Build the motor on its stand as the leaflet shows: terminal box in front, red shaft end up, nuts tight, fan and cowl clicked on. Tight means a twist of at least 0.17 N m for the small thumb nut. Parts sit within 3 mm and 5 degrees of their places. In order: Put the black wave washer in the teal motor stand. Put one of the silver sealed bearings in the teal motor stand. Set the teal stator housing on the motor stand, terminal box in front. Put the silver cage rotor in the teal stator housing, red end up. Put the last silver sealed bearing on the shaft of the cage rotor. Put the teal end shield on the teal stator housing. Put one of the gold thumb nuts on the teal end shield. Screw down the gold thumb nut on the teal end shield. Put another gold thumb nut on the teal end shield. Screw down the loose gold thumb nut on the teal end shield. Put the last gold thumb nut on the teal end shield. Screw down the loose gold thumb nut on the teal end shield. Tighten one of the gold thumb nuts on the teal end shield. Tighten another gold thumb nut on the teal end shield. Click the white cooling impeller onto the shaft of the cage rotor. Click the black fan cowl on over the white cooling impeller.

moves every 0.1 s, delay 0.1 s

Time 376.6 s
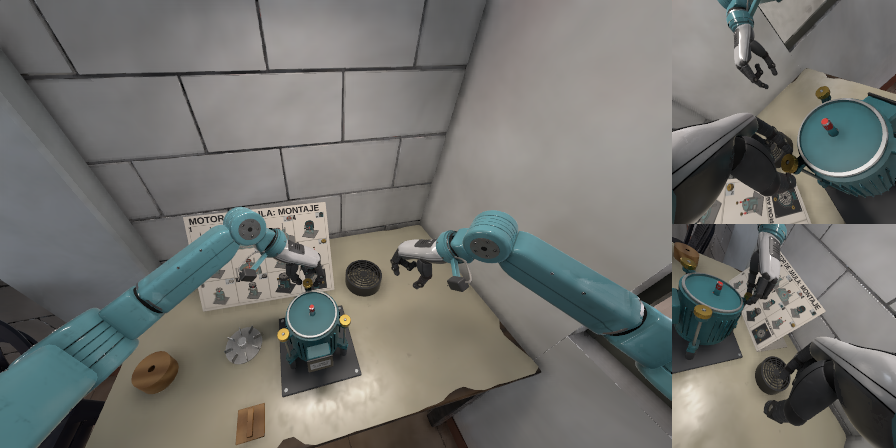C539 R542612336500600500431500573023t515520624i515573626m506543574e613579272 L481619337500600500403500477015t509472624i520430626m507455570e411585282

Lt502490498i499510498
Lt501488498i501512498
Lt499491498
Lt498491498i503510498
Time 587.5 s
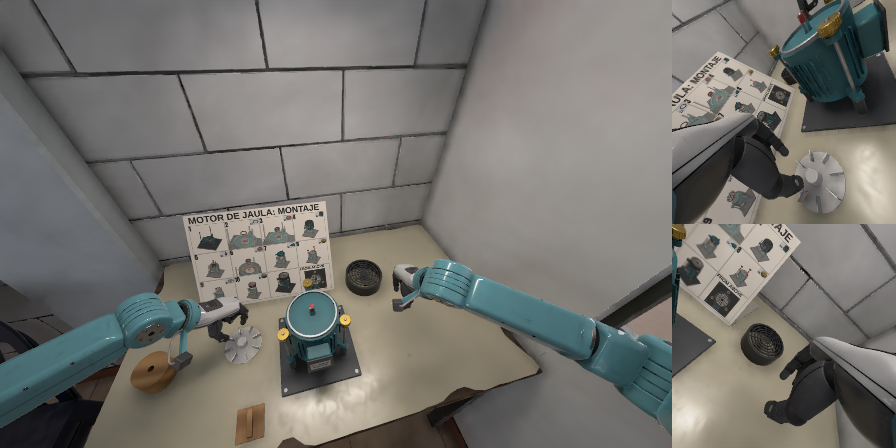C539 R542632336501600500488500599023t515520624i515573625m506544574e608584273 L435642318500600500444500417021t515478625i515429625m506456574e377580244

L500519500500504500500
L500527499500505500500
L500531499500505500500
L500528499
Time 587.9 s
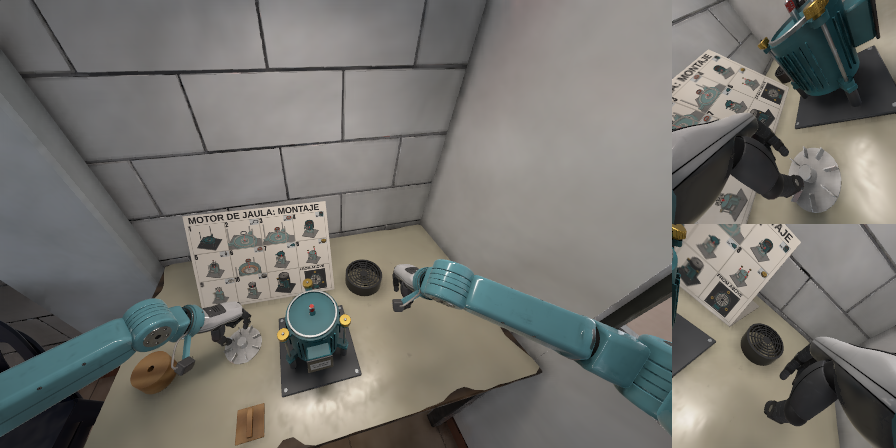C539 R542632336501600500488500599023t515520624i515573625m506544574e608584273 L435650318500600499440500420021t515478625i515429625m506456574e378583244

L500521500500502500500
L500514500
L500508500
hold
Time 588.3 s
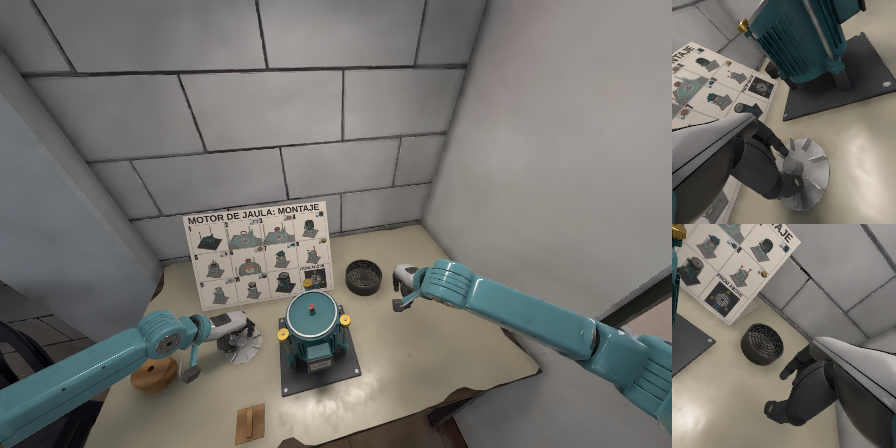C539 R542632336501600500488500599023t515520624i515573625m506544574e608584273 L435659318500600499437500423021t515478625i515429625m506456574e381586245

hold
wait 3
L499499500
L499498499t500497500i500502500
Lt500494500i500504500
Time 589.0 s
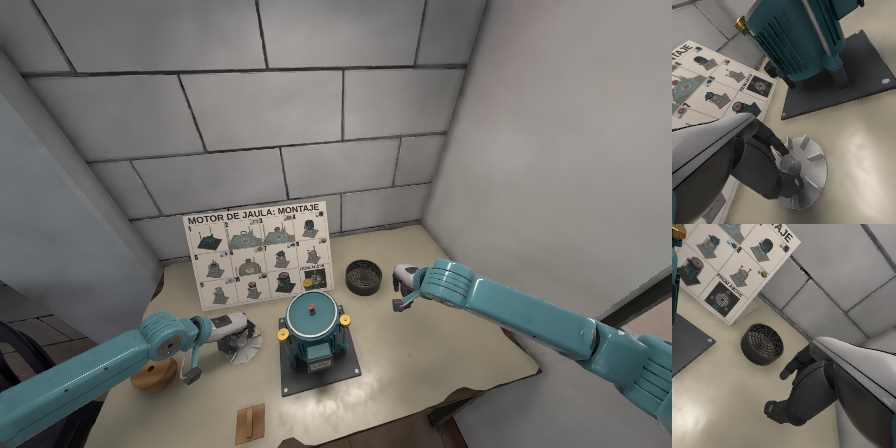C539 R542632336501600500488500599023t515520624i515573625m506544574e608584273 L435660318500600499437500423021t515478625i515429625m506456574e381587245

Li500504500
Lt500495500i500504500
Lt500495500i500504500
Lt500495500i500505500
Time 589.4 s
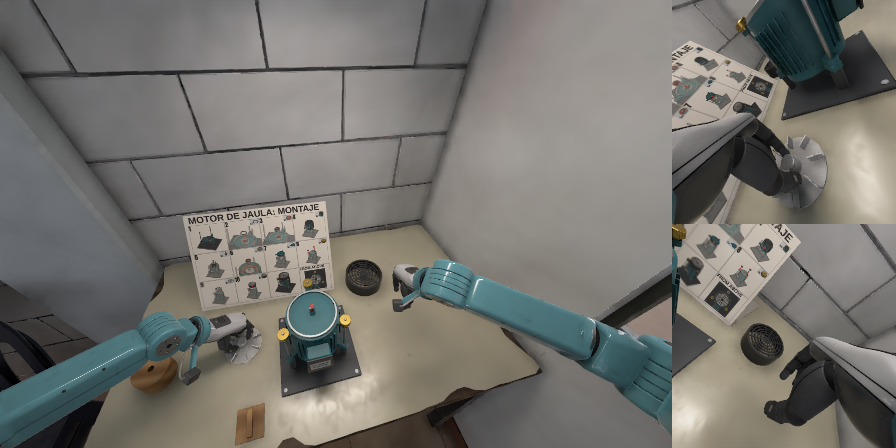C539 R542632336501600500488500599023t515520624i515573625m506544574e608584273 L435659318500600499437500422013t515472625i516432625m506456574e381586245

Lt500495500i500505500
Lt500495498i500505498
Lt501485495i502514495m500500498
Lt503476491i504523491m500500497
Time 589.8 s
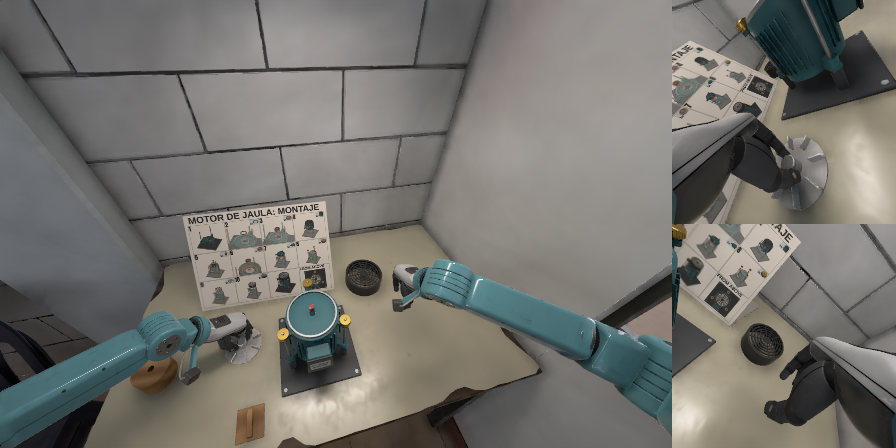C539 R542632336501600500488500599023t515520624i515573625m506544574e608584273 L435659318500600499437500423009t515470625i515435626m506456574e381586245

Lt503475490i504524491m500500497
Lm500500497
Lm500500497
Lm500500497
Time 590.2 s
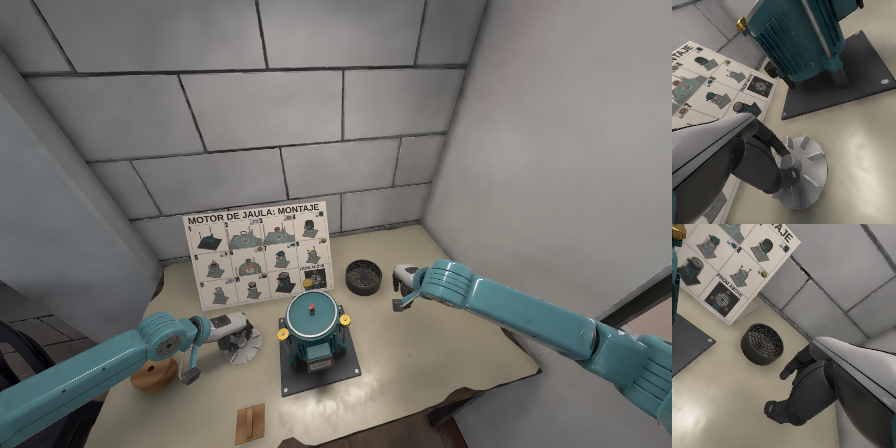C539 R542632336501600500488500599023t515520624i515573625m506544574e608584273 L435659318500600499437500422007t515468624i516436625m506456570e381586245

Lm500500497
hold
L500498500500499500500m500500497
L500494500500498500500
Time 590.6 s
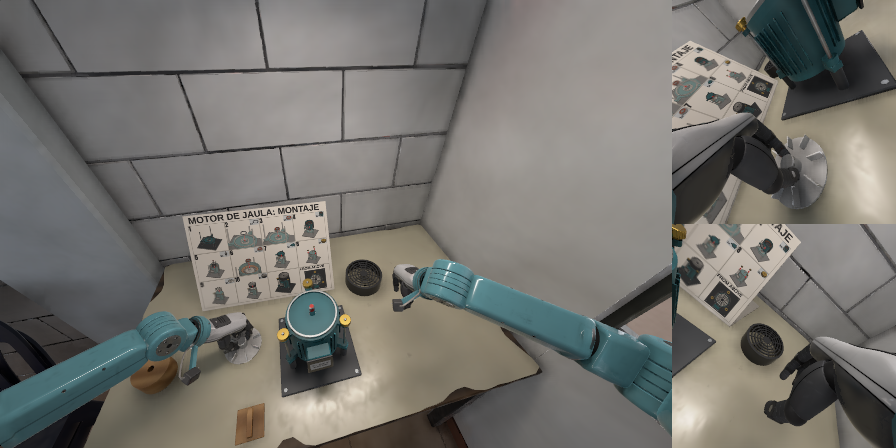C539 R542632336501600500488500599023t515520624i515573625m506544574e608584273 L435659318500600499437500423007t515467624i516436625m506456567e381586245

L501486500500497500500i504525490m500500497
L502477500500494500500
L506467500500494500500
L511459500
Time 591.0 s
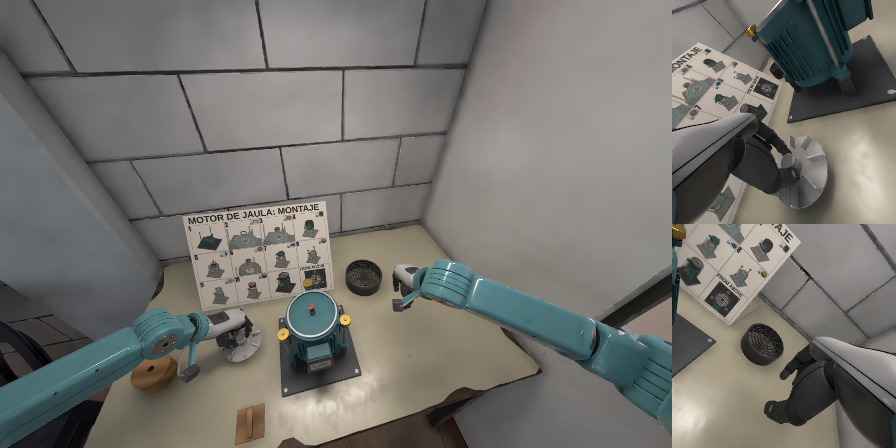C539 R542632336501600500488500599023t515520624i515573625m506544574e608584273 L435654318500600500441500419006t515467624i520436625m506456564e379585243

L515453500
L519451500t506478492m500499499
L521450500
L521450500
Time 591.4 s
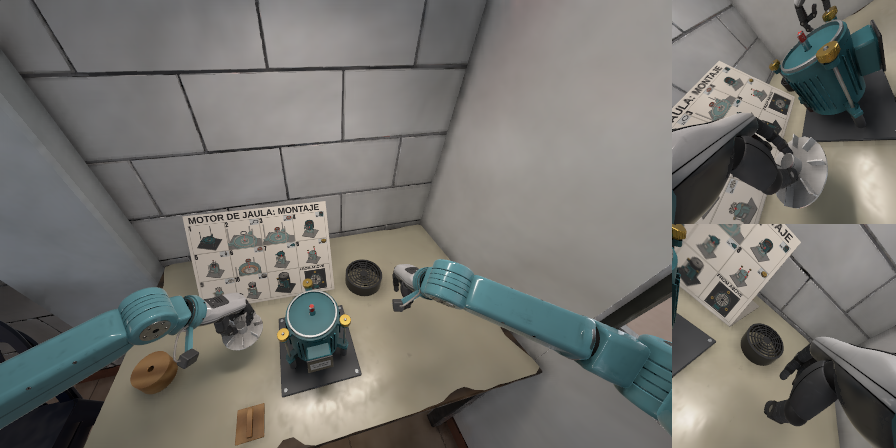C539 R542632336501600500488500599023t515520624i515573625m506544574e608584273 L441635318500600500443500418006t513467623i521436625m506456563e378581246

L522452500t507477491
L524453500
L530458500
L539467500
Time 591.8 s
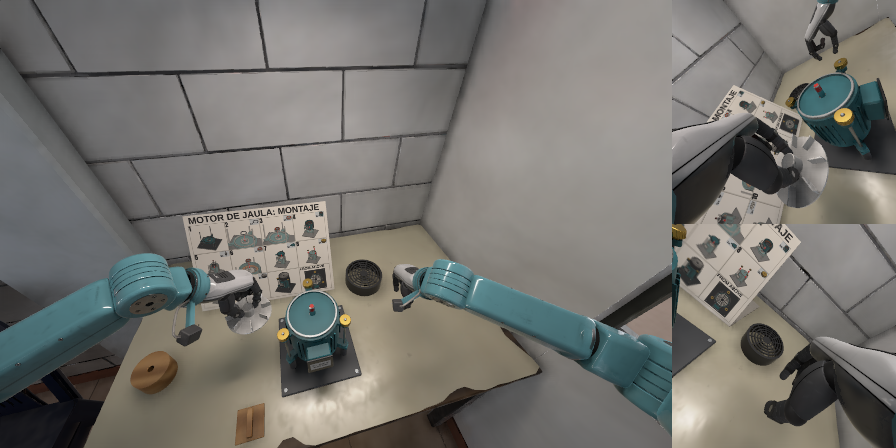C539 R542632336501600500488500599023t515520624i515573625m506544574e608584273 L451614318500600500443500418007t515467624i521436625m506455562e380580254

L546478501
L550486501
L549492500
L546495500t506477491
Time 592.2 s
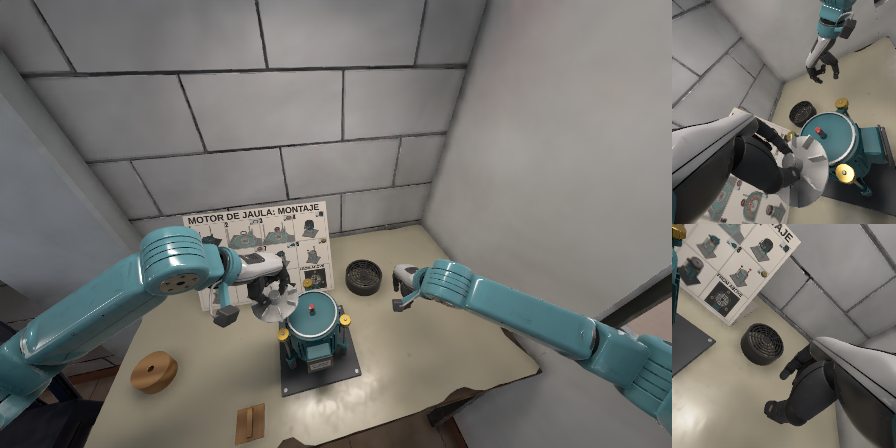C539 R542632336501600500488500599023t515520624i515573625m506544574e608584273 L469603318500600499443499418007t516467624i521436625m506455562e394584270

L537500500
L525506499
L513510499
L505510499
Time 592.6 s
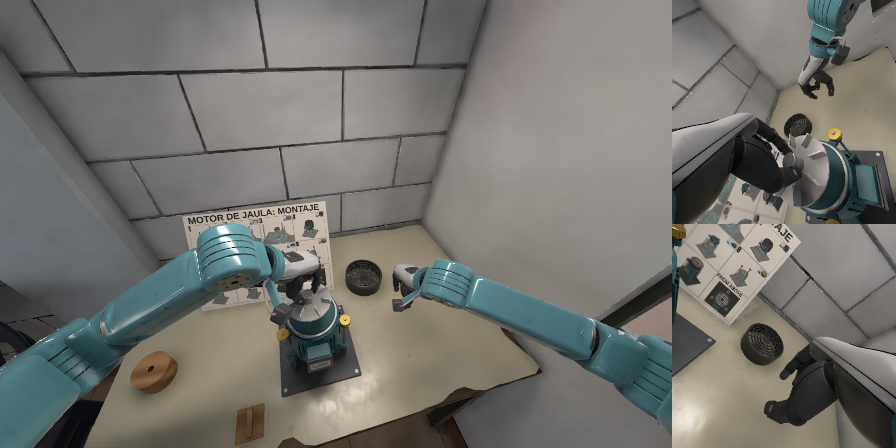C539 R542632336501600500488500599023t515520624i515573625m506544574e608584273 L485603318500600499443499418007t519468624i521436625m506455562e408587279

L502507500
hold
hold
hold
